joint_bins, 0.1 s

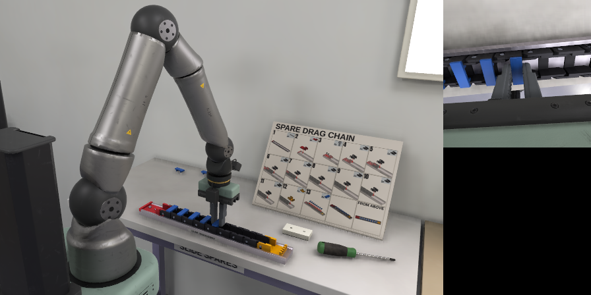R joints 16 19 -2 135 2 26 -18, 375 -110 48, 0 0 -100, -3 -100 0, 15. Torso joints 531. Base. Camera -469 -567 603, 83 45 -32, 48 -88 2

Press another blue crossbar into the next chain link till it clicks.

128 129 128 128 128 127 128 0 128 128 128 128
